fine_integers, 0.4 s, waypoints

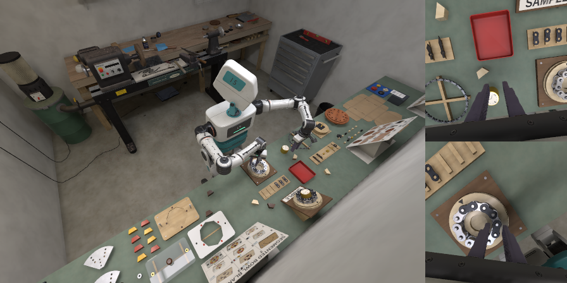R 329 20 926, 1 0 -100, -69 -72 0, 30. L 423 314 1007, 0 0 -100, 1 -100 0, 32. Base. Camera 757 -598 2095, -52 32 -79, 54 84 -1
32860,2023,92593,29147,-11717,104,3006,42299,31405,100696,31370,125,-76,3202,0,0,0

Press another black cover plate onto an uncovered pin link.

33883,2272,94892,29166,-11705,-42,3006,42284,31370,100715,31379,110,-94,3202,2,7,1
